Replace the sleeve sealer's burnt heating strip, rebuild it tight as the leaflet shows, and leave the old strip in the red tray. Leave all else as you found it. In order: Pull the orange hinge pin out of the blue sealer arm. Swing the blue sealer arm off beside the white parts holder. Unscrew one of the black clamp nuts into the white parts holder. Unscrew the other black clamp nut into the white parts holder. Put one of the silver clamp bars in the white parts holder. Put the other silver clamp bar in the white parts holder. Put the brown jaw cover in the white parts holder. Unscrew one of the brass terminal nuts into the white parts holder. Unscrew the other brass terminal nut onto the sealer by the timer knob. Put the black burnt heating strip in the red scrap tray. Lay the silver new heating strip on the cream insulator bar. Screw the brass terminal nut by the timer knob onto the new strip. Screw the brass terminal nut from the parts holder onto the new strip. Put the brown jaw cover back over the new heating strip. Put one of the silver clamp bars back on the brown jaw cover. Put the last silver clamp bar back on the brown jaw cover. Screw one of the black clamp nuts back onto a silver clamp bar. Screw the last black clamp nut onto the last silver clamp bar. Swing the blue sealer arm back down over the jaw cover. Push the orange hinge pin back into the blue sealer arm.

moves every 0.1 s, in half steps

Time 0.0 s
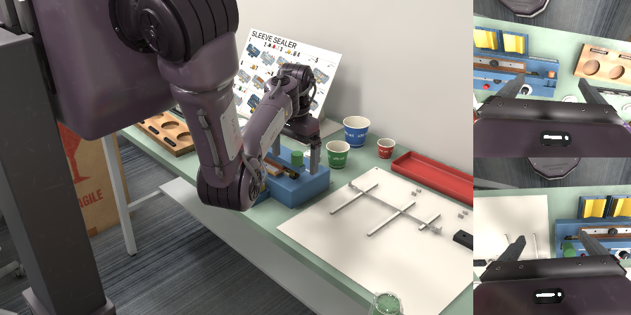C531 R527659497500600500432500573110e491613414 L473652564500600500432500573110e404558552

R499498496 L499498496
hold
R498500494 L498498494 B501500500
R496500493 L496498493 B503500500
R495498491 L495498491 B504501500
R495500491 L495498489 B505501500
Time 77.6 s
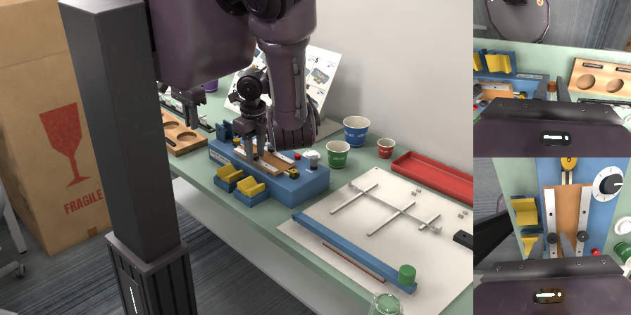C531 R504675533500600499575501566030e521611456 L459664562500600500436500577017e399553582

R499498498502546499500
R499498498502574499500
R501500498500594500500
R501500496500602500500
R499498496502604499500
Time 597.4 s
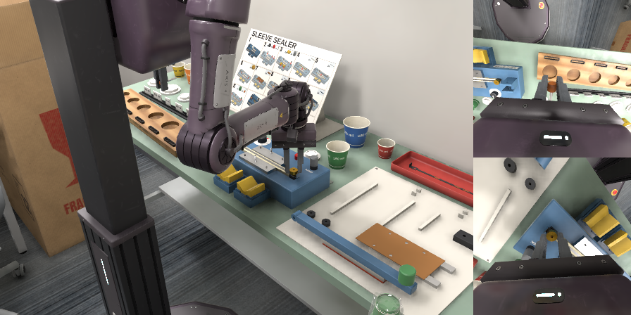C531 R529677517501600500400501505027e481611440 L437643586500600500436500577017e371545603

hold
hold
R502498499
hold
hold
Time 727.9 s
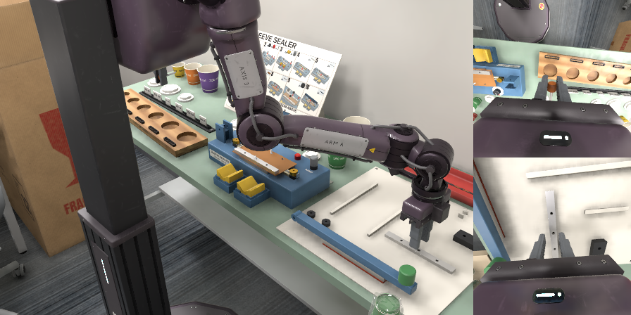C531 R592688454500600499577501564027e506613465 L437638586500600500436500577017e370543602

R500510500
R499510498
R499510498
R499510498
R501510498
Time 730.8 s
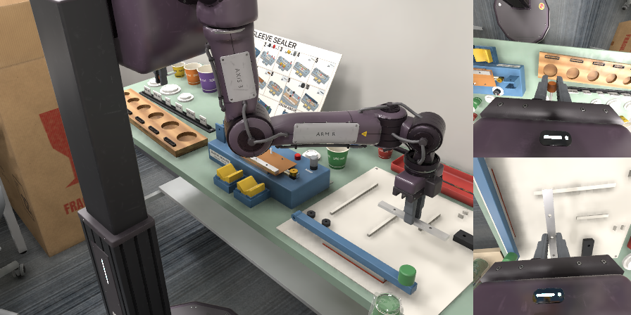C531 R588675459500600499577501564016e499614460 L437638586500600500436500577017e370543602

R454472549
R455478551
R453486552
R451494552
R454496554
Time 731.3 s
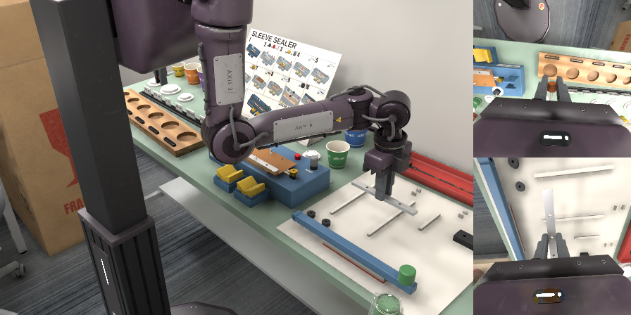C531 R574669475500600499577501564016e489614455 L437638586500600500436500577017e370543602

R454496554
R453498552
R451500552
R451498552
R451498551
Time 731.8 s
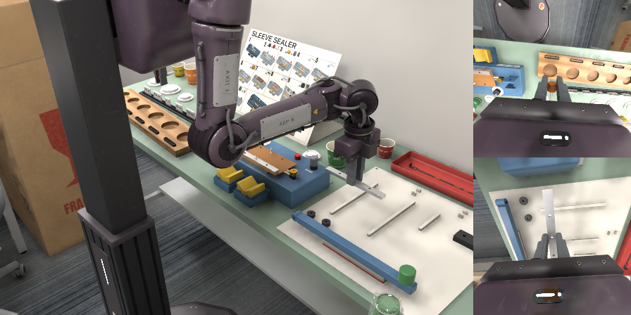C531 R561668491500600499577501564016e485613449 L437638586500600500436500577017e370543602

R449498553
R450498555
R454500554
R455500551
R456498553
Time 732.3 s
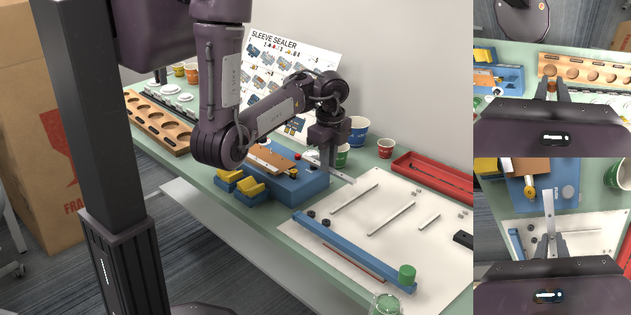C531 R549668504500600499577501564016e487613445 L437638586500600500436500577017e370543602

R454496554
R451496552
R451496551
R451496551
R453496552
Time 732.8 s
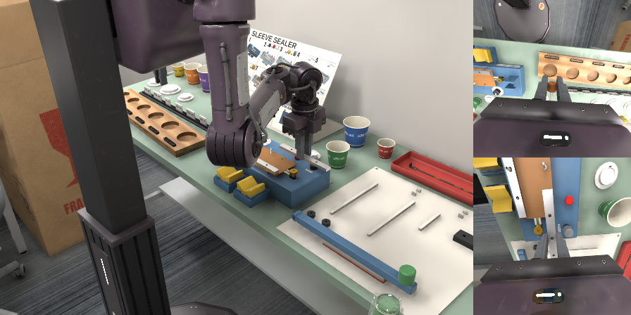C531 R535668520500600499577501564016e494613447 L437638586500600500436500577017e370543602

R453498552
R453500552
R454498554
R453498552
R459498544
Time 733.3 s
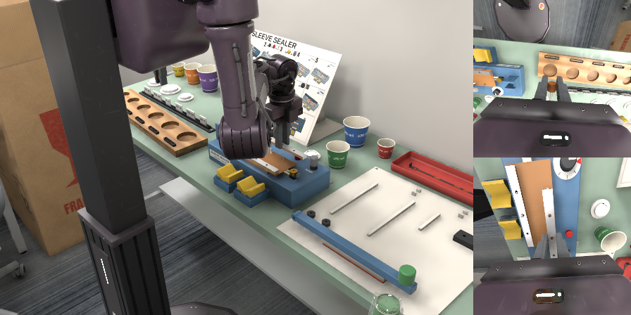C531 R522668535500600499577501564016e499614455 L437638586500600500436500577017e370543602

R465498538
R477504526
R484510515
R493514504
R498512499
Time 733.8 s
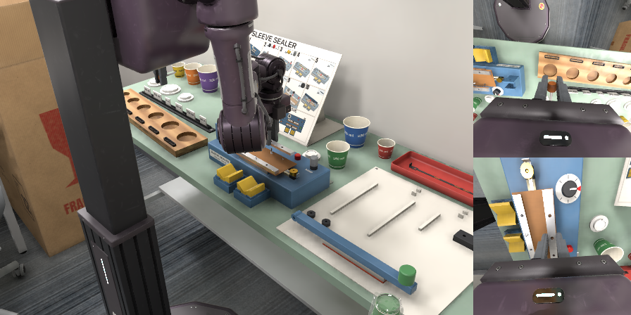C531 R515670543500600499577501564016e497614461 L437638586500600500436500577017e370543602

R499506496
hold
hold
R501498498
hold
hold
R501498498
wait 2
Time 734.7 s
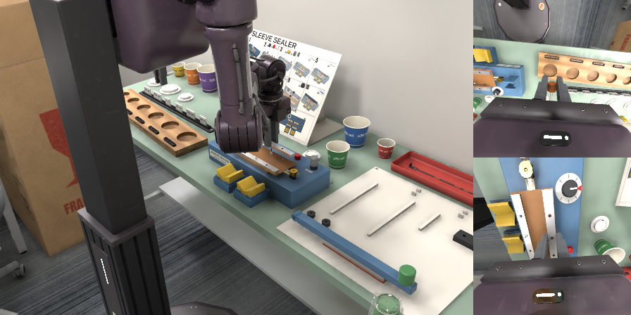C531 R515671543500600499577501564016e496614461 L437638586500600500436500577017e370543602

hold
R501500496
R501502496
R501504496
R500504494
R498502494
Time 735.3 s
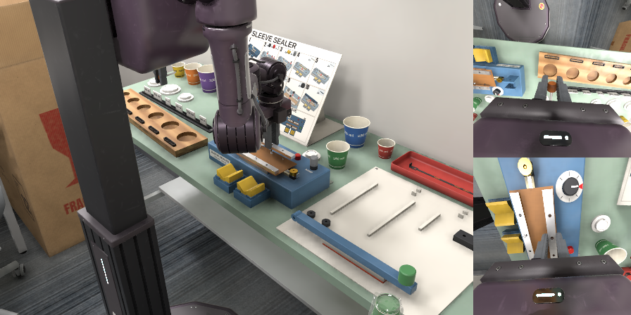C531 R516672543500600499577501564016e495614461 L437638586500600500436500577017e370543602

R499500496
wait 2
R499500498
R498502499
R499504498
R501504498
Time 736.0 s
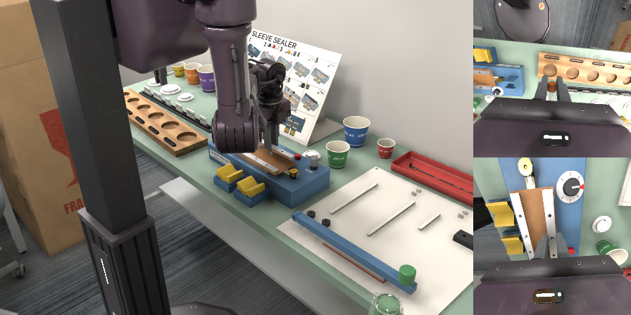C531 R515673543500600499577501564016e495614461 L437638586500600500436500577017e370543602

R501504498
R499504498
R499506496
R499506496
R499504498
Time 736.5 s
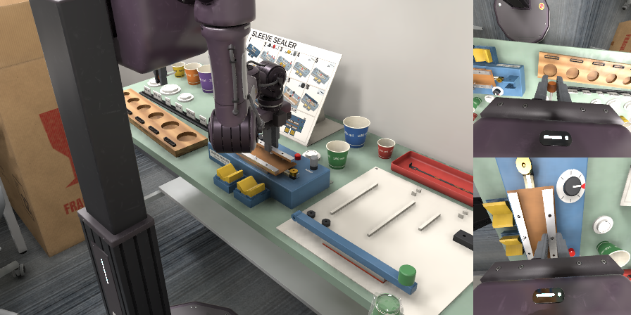C531 R515674543500600499577501564016e493614461 L437638586500600500436500577017e370543602

R500504500
R501504498
R501504498
R501504498
R499504496
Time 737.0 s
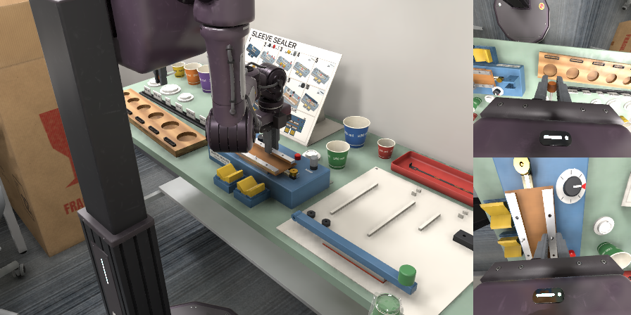C531 R516676543500600499577501564016e492614462 L437638586500600500436500577017e370543602

R499504496
R501506498
R501506498
R499506498
R499496498
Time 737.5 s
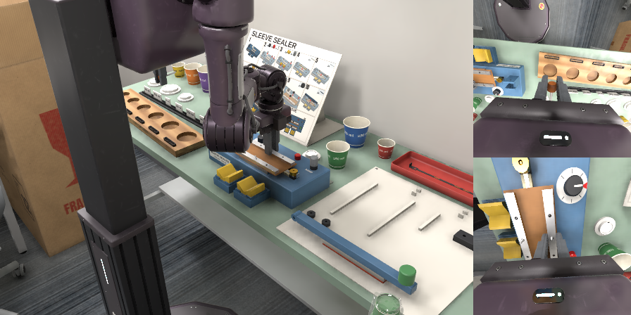C531 R516677543500600499577501564016e491614462 L437638586500600500436500577017e370543602

hold
hold
hold
hold
hold
R501496496500500500515
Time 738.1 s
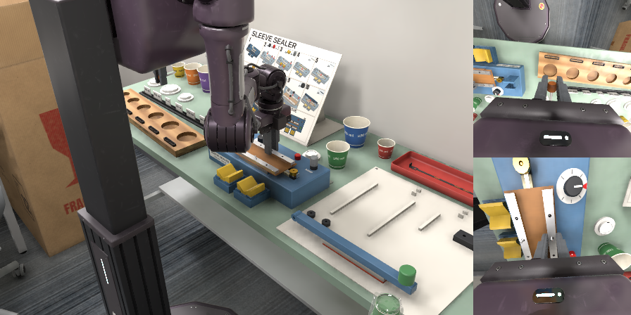C531 R515677543500600499577501564016e491614462 L437638586500600500436500577017e370543602

R501496496500500500511
R501498498
hold
hold
hold
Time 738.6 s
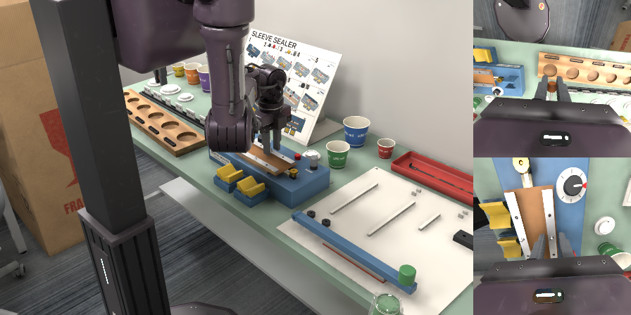C531 R516676543500600499577501564027e491614462 L437638586500600500436500577017e370543602

hold
hold
R499490498
R499480496
R500472494500492500500
R503470491500482500504
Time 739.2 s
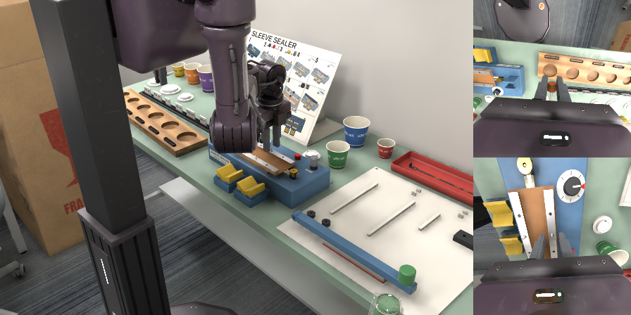C531 R516674543500600499576501564027e495614460 L437638586500600500436500577017e370543602

R507476481500462500500
R511486474500440500500
R514494471501424502500
R515498468501414502500
R517500466500410500500
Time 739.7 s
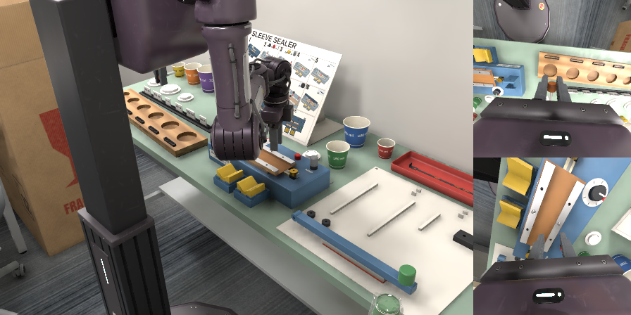C531 R519669536500600499526501597031e494614452 L437638586500600500436500577017e370543602

R519500467500410500500
R517498468500410500500
R515496466500410500500
R517498466500410500500
R517500466501410502500
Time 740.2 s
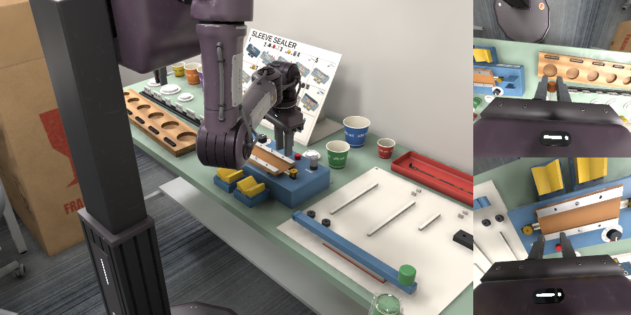C531 R524669528501600499442501582031e488613445 L437638586500600500436500577017e370543602

R517500466501410502500
R515500466500410500500
R514500462500410500500
R514500458500410500500
R516502456500410500500
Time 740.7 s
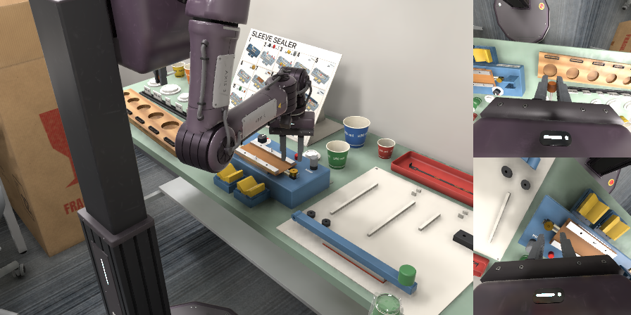C531 R528669519500600500402500518031e480611442 L437638586500600500436500577017e370543602

R515502454500410500500
R515504452500410500500
R517504451500410500500
R516504449500410500500
R516504449500410500500
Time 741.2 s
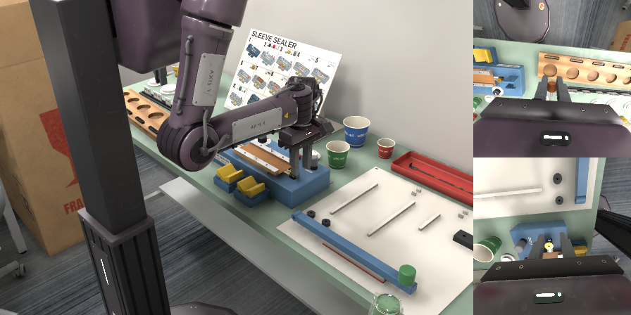C531 R532670507500600500423500436031e472609443 L437638586500600500436500577017e370543602

R516504449498410501500
R514504450500410500500
R515506454500410500500
R514510458500410500500
R510520470500410500500
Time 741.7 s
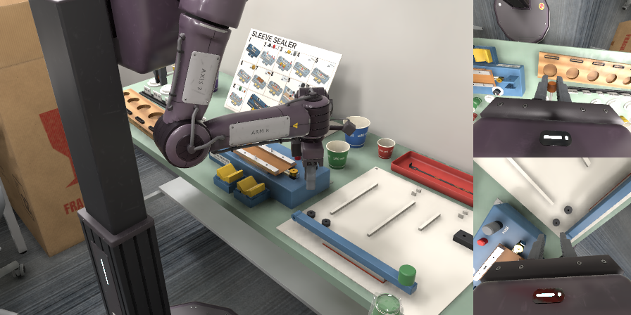C531 R536672493500600500507500400031e470609446 L437638586500600500436500577017e370543602

R505532482500412500500
R502540491500426500500
R501542496501446502500e577488431
R499540496501470502500
R498534499500490500500
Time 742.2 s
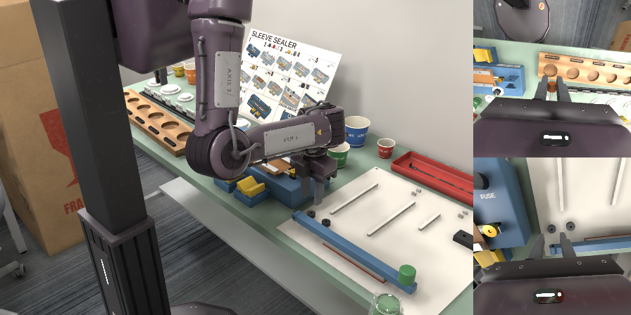C531 R537682491500600500562500422031e488608429 L437638586500600500436500577017e370543602

R498524499500498500500
R497514497
R499506498
hold
hold
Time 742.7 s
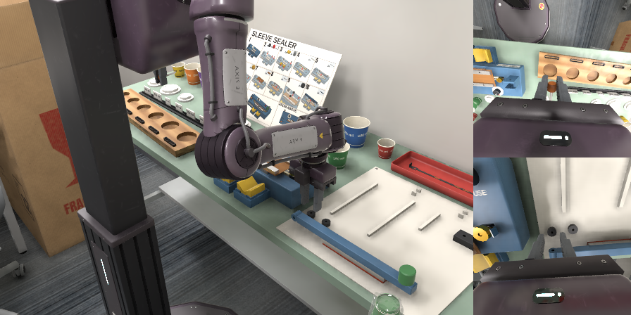C531 R537687491500600499564500423031e491606426 L437638586500600500436500577017e370543602

hold
R499502498
R499506498
R502510499
R502512499
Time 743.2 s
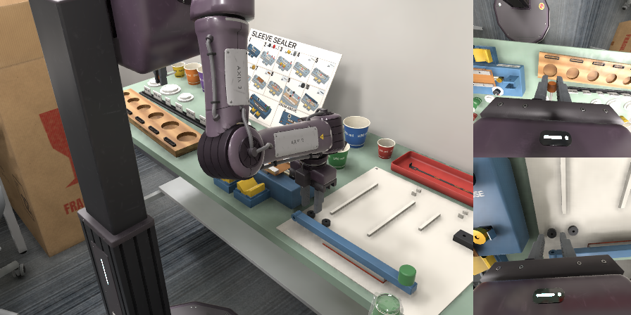C531 R537688491500600499564500423031e493606426 L437638586500600500436500577017e370543602

R499512498
R499510498
R499510498
R499510498
R500508500
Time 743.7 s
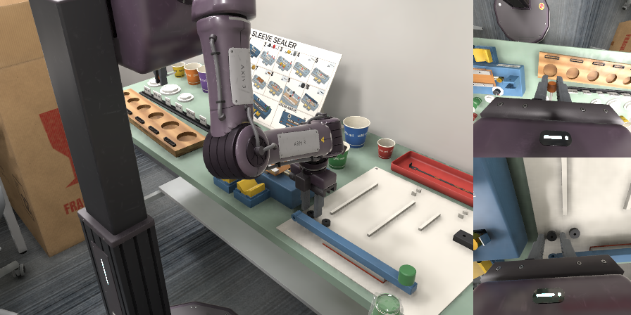C531 R537691491500600499564500423031e495606425 L437638586500600500436500577017e370543602

R500508500
R499510498
R501510498
hold
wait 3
R498500499
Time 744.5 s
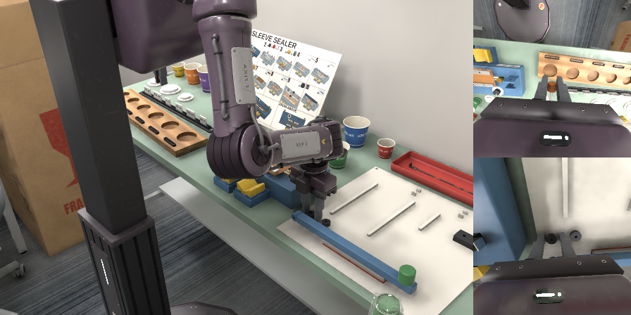C531 R538693491500600500564500423031e496605425 L437638586500600500436500577017e370543602

hold
R498500499
hold
hold
R499500498500500500469
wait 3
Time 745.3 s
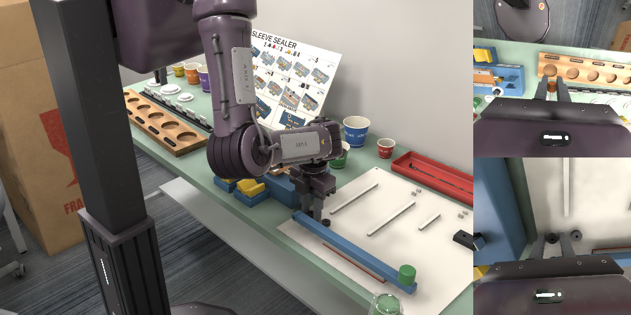C531 R537694491500600499564500423022e496605425 L437638586500600500436500577017e370543602

hold
hold
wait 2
R499492498
R499484498e486502502
R499478498
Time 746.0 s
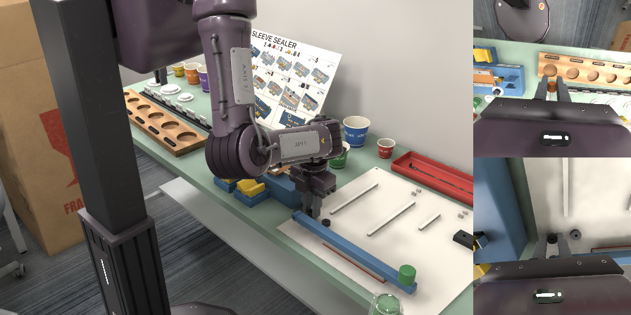C531 R537692491500600500564500423021e495605425 L437638586500600500436500577017e370543602

R499472498
R498462499
R496454499
R495448504500494500500e453518546
R493446511500488500500e435524574
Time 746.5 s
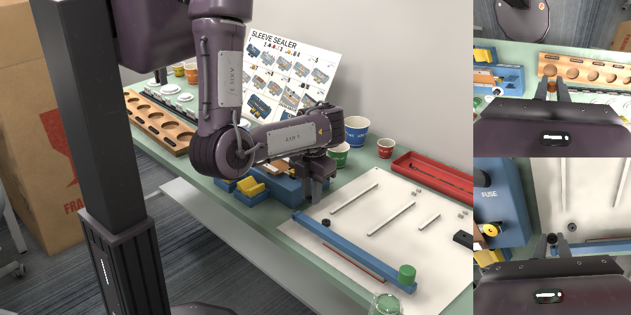C531 R537681492500600500565500424021e487608430 L437638586500600500436500577017e370543602

R484450522500476500500e428520593
R472456532498464501500
R467464537498456501500e448502568
R467474541498450501500e466496531
R463484543500448500500
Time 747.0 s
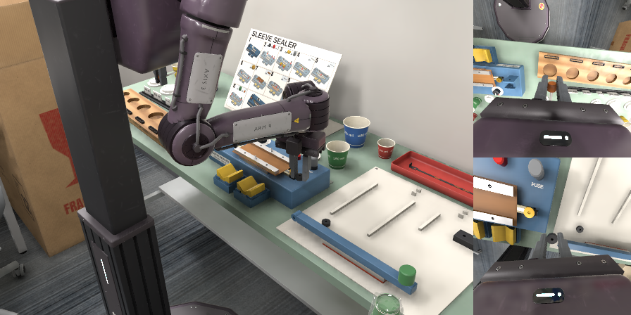C531 R530670501500600499587500451021e470610449 L437639586500600500436500577017e370543602

R463492543500448500500e506500492
R463496545501448502500e513502488
R461498545502446501500
R461498545502446499500
R460500548501448502500e520506511
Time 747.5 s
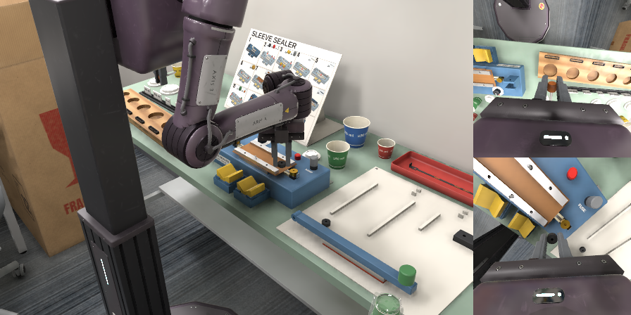C531 R519669513501600499600499500021e474611448 L437638586500600500436500577017e370543602

R462500547501448502500
R461500545501448502500
R462500547500448500500
R464500546500450500500
R469500541501458502500
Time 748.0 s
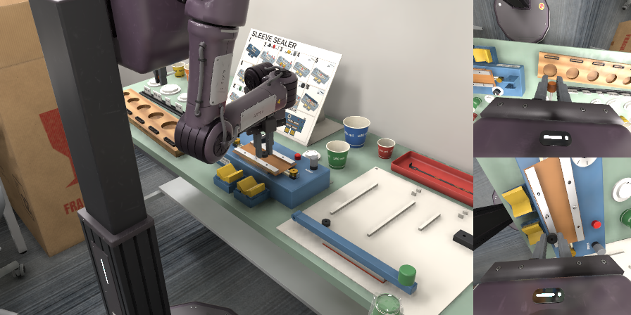C531 R509669527500600499588500548021e479613455 L437638586500600500436500577017e370543602

R472500532501468502500
R479504521502478499500
R487510512502488499500
R495510504501494502500
R499508498
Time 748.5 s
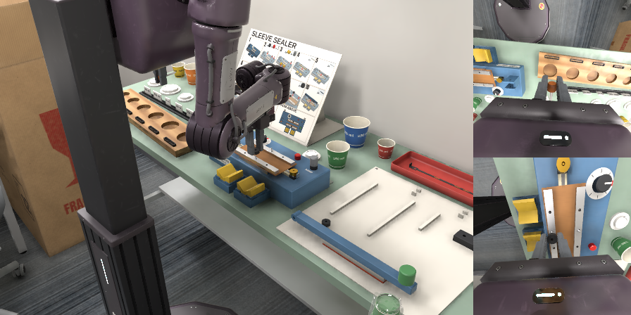C531 R504671533500600499577501564021e483614458 L437638586500600500436500577017e370543602

R499504498
hold
hold
hold
R500502500
hold
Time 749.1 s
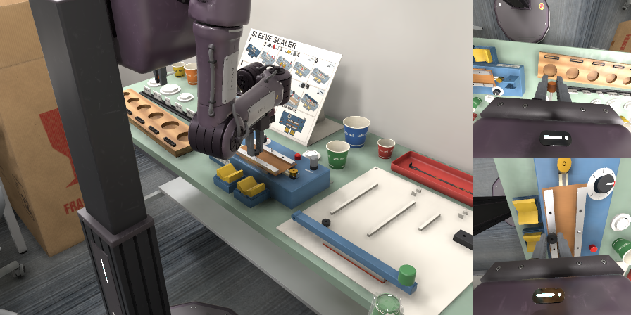C531 R504672533500600499577501564021e485614458 L437638586500600500436500577017e370543602

R499504498
R498504499
R499504498
R499504498
R499498498
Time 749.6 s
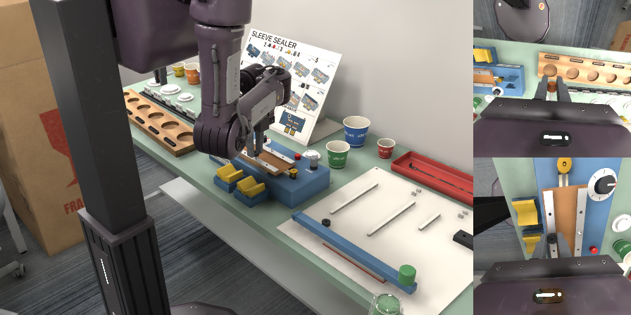C531 R504672534500600499577501564021e487614458 L437638586500600500436500577017e370543602

R501494498
hold
hold
hold
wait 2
R499498496
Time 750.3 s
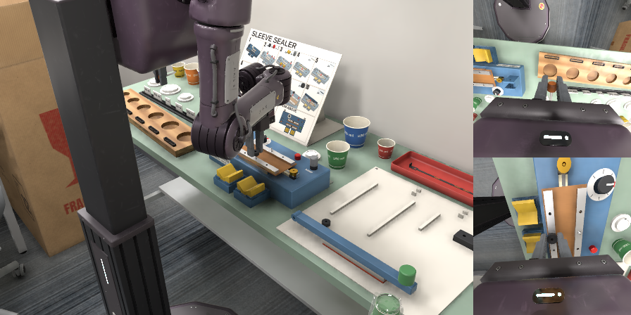C531 R504672534500600499577501564021e486614458 L437638586500600500436500577017e370543602

hold
R499500496e506500492
R499502496
R499502496
R501502498
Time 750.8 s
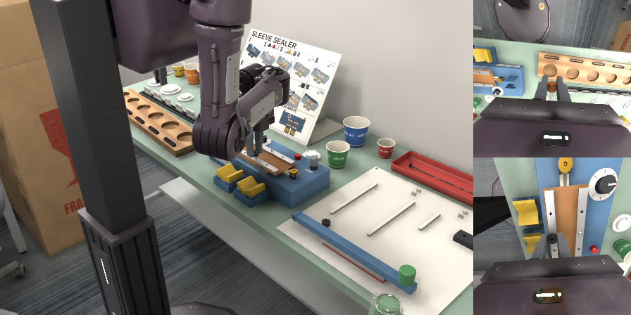C531 R503672533500600499577501564021e486614456 L437638586500600500436500577017e370543602

R499502498
R499502496
R499504496
hold
R499502498
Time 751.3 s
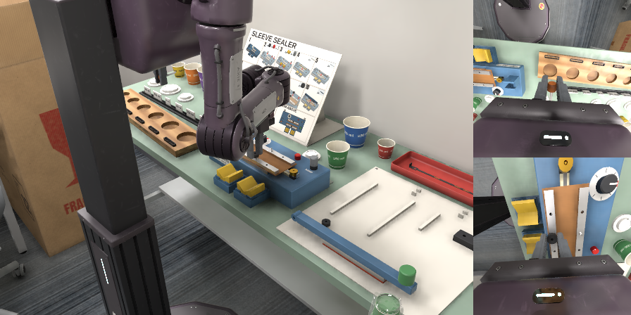C531 R503673533500600499577501564021e488614456 L437638586500600500436500577017e370543602

R499502498
R499504498
R499504496
R499502496
R499498496
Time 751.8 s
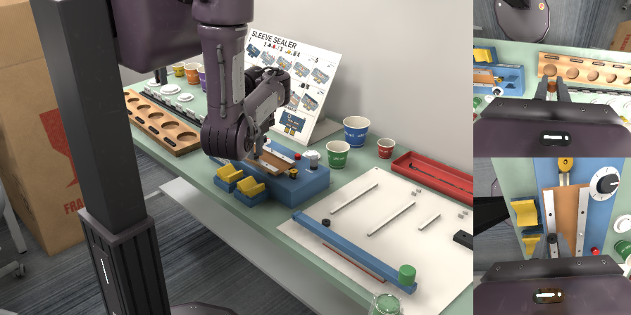C531 R504674533500600499577501564021e490614455 L437638586500600500436500577017e370543602

R499496496
hold
hold
hold
hold
R499498498500522500500
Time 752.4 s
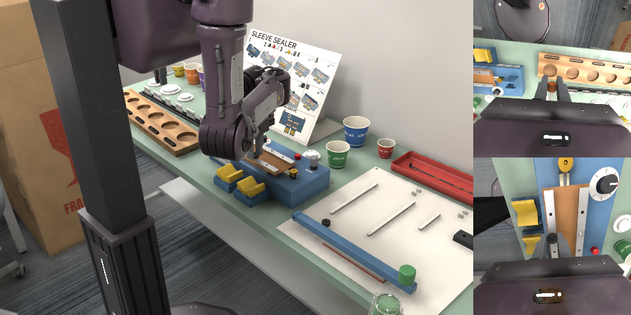C531 R503674533500600499577501564021e489614456 L437638586500600500436500577017e370543602

R499500498500548500500
R501500498500574500500
R501500496500592500500
R499500496501600498500
R499500496501600498500
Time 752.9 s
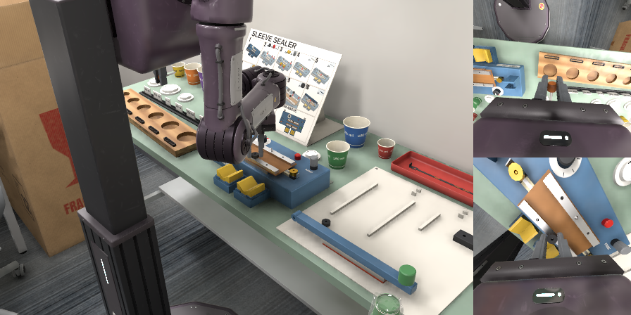C531 R504674533500600499600500497021e489614451 L437638586500600500436500577017e370543602

R499500496500602500500
R497500497500602500500
R497500497499602498500
R497500497500602500500
R497498497502602499500
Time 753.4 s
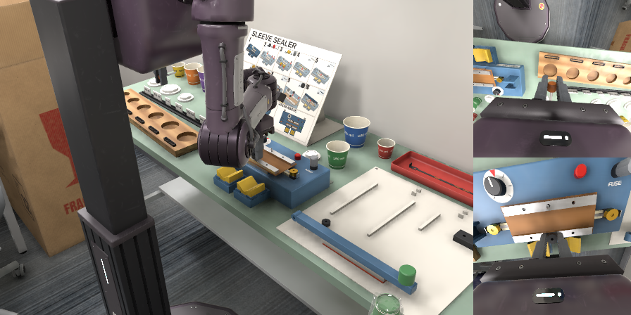C531 R504674533500600499553500415021e489613447 L437638586500600500436500577017e370543602

R495498497500602500500
R495498497500602500500
R495498497500600500500
R495498497500600500500
R496498499500602500500
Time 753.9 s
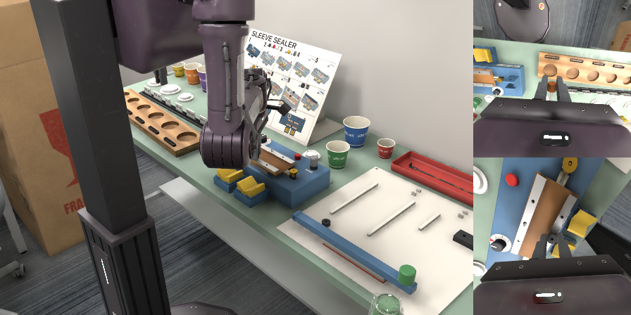C531 R504674533500600499459500409021e490613444 L437638586500600500436500577017e370543602

R496498499500602500500
R496498499502602499500
R496498499502602499500
R496498499502602499500
R496498501500602500500
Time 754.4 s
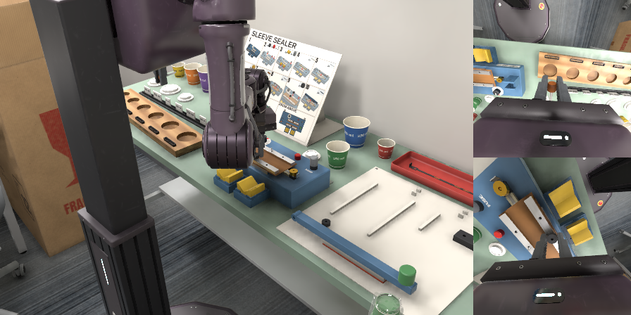C531 R504674533500600499401500484021e491613444 L437638586500600500436500577017e370543602

R496498501500602500500
R498498501502602499500
R498498501501602498500
R498498501499602498500
R498498501500600500500
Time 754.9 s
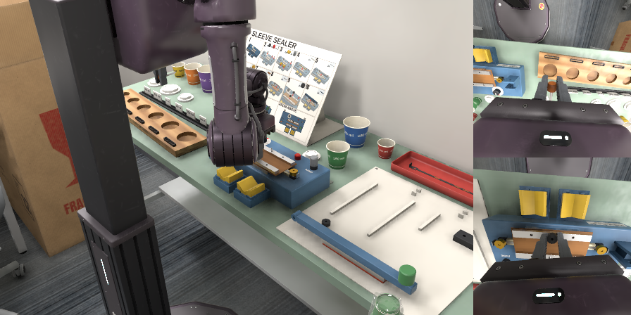C531 R504674533500600499432501573021e493613448 L437638586500600500436500577017e370543602

R498498501502600499500
R498498501502602499500
R498498501500602500500
R499498498500602500500
R499498498502602499500e500502515
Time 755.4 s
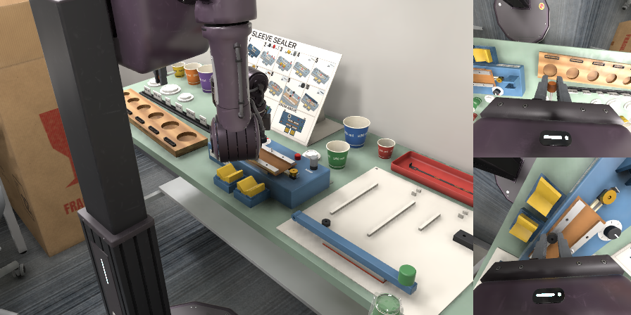C531 R504674533500600499522501598021e494614454 L437638586500600500436500577017e370543602

R499498498501600498500e501500504
R499498498499580498500
R499498498500558500500e498500501
R499498498502532499500
hold
